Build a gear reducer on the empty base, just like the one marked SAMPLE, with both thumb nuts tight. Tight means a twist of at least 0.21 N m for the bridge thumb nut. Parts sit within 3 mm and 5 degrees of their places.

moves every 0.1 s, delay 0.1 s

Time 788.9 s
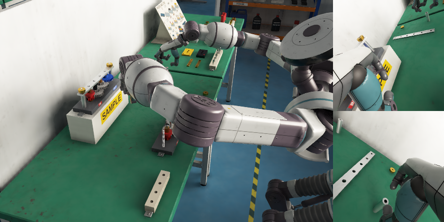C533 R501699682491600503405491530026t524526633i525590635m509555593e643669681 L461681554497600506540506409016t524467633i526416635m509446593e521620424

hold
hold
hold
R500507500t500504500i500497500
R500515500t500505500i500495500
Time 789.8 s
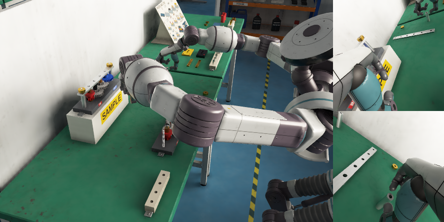C533 R501707682492600503405491530017t524531633i525584635m509555593e644672681 L461681554497600506540506408016t524467633i526416635m509446593e521620424

R500509500t500502500i501495500
R500506500t500503500i500495500
Rt500503500i500495500
Rt500504500i500495500
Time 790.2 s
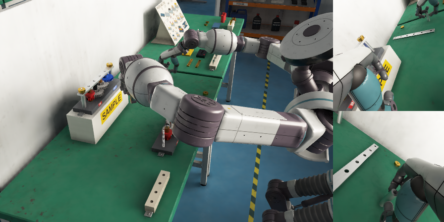C533 R501710682491600503405491530012t524534633i526578635m509555593e644673681 L461681554497600506540506409016t524467633i526416635m509446593e521620424

Rt500504500i501495500
Rt500504500i501495500
Rt500500499i500499500
Rt500500499i500499499m500500499
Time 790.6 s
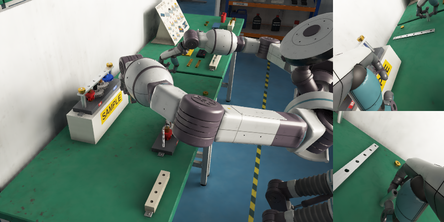C533 R501711682491600503405491530006t524537634i527573636m509555593e644673681 L461681554497600506540506409016t524467633i526416635m509446593e521620424

Rt500503498i500497498m500500496
R500499500t501505498i501495497
R500496499m500500496
R500493499t501506498i501494498m500500496
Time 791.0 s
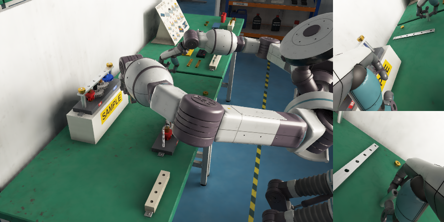C533 R501711682491600503405491531005t524538633i527572635m509555590e644673681 L461681554497600506540506409016t524467633i526416635m509446593e521620424

R500489500m500500496
R500486500m500500496e499492501
R500486500m500500496
R500488500
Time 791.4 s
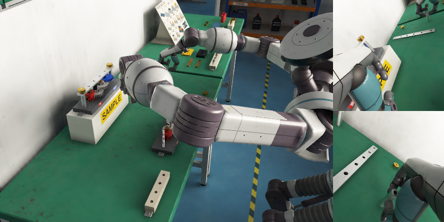C533 R501707682491600503405491530004t524538633i527571635m509555585e644672681 L461681554497600506540506409016t524467633i526416635m509446593e521620424

R500493500m500500496
hold
hold
R501497489m500501498
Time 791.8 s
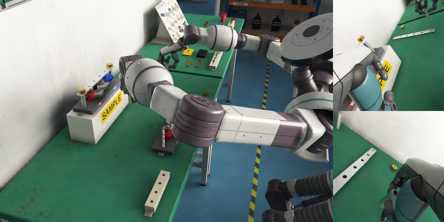C533 R501704682491600503405491530004t525538633i527571635m509555581e644670681 L461681554497600506540506409016t524467633i526416635m509446593e521620424

R503494477
R504490464
R506489457
R506487450e494496499
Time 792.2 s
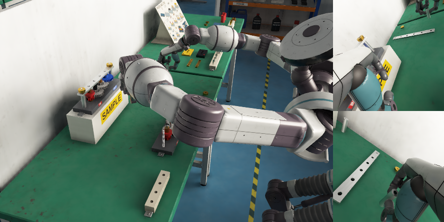C533 R502702674491600503405491531005t525538633i527571635m509556579e644670681 L461681554498600506540506408016t524467633i526416635m509446593e521620424

R507487447e492494499
R507486445e488494498
R508487445499500499500e485497497
R507485445e484496497
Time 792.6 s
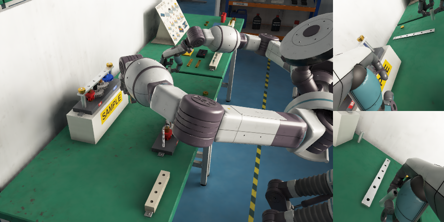C533 R504696653491600504405490531005t525538633i527571635m509556579e641669681 L461681554498600506540506408016t524467633i526416635m509446593e521620424

R507485445e480496496
R507486445e477496495
R506486444e473496493
R506486445e470494491
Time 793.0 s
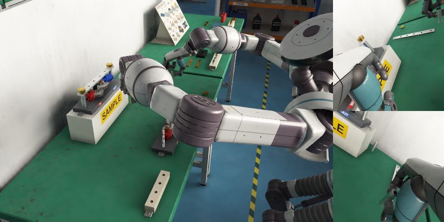C533 R507691631491600503405491531005t525538633i527571635m509556579e634667679 L461681554498600506540506408016t524467633i526416635m509446593e521620424

R507486445e470494491
R507486445e467493489
R507485445499500500500e464492486
R507486445e462493484
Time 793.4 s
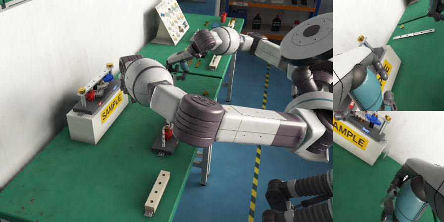C533 R510684606491600503405490531005t525538633i527571635m509556579e618664674 L461681554498600506540506408016t524467633i526416635m509446593e521620424

R507487446e461492482
R506490451e463492481
R505493458e469491483
R504497468
